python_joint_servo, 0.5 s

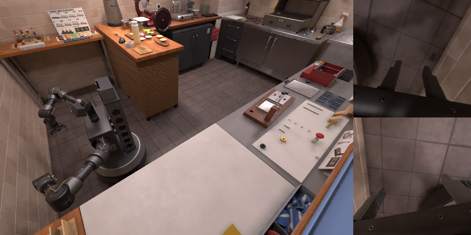R joints 121 51 -124 125 -72 10 -135, 431 -350 388, 0 0 -100, -91 -42 0, 110. L joints 119 51 -122 125 -73 9 83, 430 350 384, 0 0 -100, 97 23 0, 42. Torso joints 137. Base. Camera -89 1058 1580, -36 -60 -71, -86 51 0
right.servo_j([2.107, 0.888, -2.168, 2.180, -1.248, 0.175, -2.352])
right.gripper.move(0.110)
left.servo_j([2.073, 0.895, -2.127, 2.181, -1.275, 0.163, 1.454])
left.gripper.move(0.042)
torso.move(0.137)
base.move(0.000, 0.000, 0.000)

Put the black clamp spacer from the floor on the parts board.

right.servo_j([2.103, 0.887, -2.169, 2.179, -1.246, 0.171, -2.352])
left.servo_j([2.070, 0.894, -2.129, 2.180, -1.272, 0.159, 1.454])
torso.move(0.107)
